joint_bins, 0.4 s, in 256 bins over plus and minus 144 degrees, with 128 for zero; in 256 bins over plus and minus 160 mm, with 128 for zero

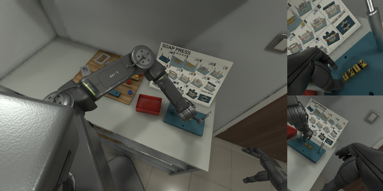R joints 62 54 -48 98 95 -68 -4, 542 -189 250, -10 26 -96, 72 68 12, 81, tips 13 -10 103, 18 89 104, 3 90 105, -11 90 102, -24 88 86. L joints 95 20 -124 92 58 -74 124, 570 123 67, 0 -1 -100, -77 -64 0, 16, tips 12 -19 105, 13 -59 105, 5 -36 63, -8 -33 55, -18 -33 50. Torso joints 789. Base. Camera 187 -57 753, 29 47 -83, 88 -47 4

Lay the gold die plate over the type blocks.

128 128 128 128 128 128 128 255 128 128 128 128 128 128 128 128 128 128 128 128 128 128 128 128 128 128 128 128 128 128 255 129 149 127 133 109 127 128 90 160 128 128 128 128 128 128 128 128 128 128
